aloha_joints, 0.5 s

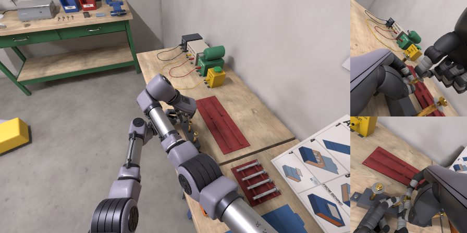R joints 62 -18 35 -45 -109 103, 653 -189 900, 1 0 -100, -13 -99 0, 2, tips 16 34 108, 22 56 110, 5 45 63, -12 42 56, -28 40 51. L joints 51 -19 35 70 -52 -2, 660 -183 870, -24 -96 -16, -97 25 0, 5, tips 15 -37 124, 21 -57 125, 5 -58 125, -12 -43 56, -28 -41 51. Torso joints 350. Base. Head -16 52. Camera 233 -20 1457, 60 -17 -78, -27 -96 0
[0.887, -0.331, 0.617, 1.230, -0.900, -0.042, 0.05, 0.015, -0.037, 0.124, 0.021, -0.057, 0.125, 0.005, -0.058, 0.125, -0.012, -0.043, 0.056, -0.028, -0.041, 0.051, 1.077, -0.315, 0.617, -0.785, -1.907, 1.806, 0.02, 0.016, 0.034, 0.108, 0.022, 0.056, 0.110, 0.005, 0.045, 0.063, -0.012, 0.042, 0.056, -0.028, 0.040, 0.051, 0.350, 0.000, 0.000, 0.000, -0.273, 0.902]

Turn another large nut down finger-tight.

[0.886, -0.332, 0.620, 1.228, -0.901, -0.040, 0.00, 0.017, -0.053, 0.118, 0.020, -0.049, 0.122, 0.005, -0.051, 0.122, -0.012, -0.043, 0.056, -0.028, -0.041, 0.051, 1.076, -0.316, 0.619, -0.785, -1.912, 1.796, 0.08, 0.016, 0.028, 0.108, 0.022, 0.062, 0.109, 0.005, 0.044, 0.063, -0.012, 0.042, 0.056, -0.027, 0.039, 0.051, 0.350, 0.000, 0.000, 0.000, -0.274, 0.902]
